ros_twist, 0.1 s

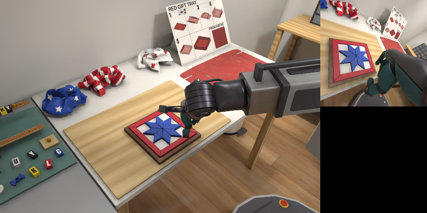R 374 422 921, 0 0 -100, 83 -55 0, 25, tips 16 18 107, 16 78 105, 7 36 86, -9 31 78, -18 32 70. Base. Camera -87 800 1492, 66 -40 -64, -49 -87 4

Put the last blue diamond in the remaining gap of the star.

finished: true
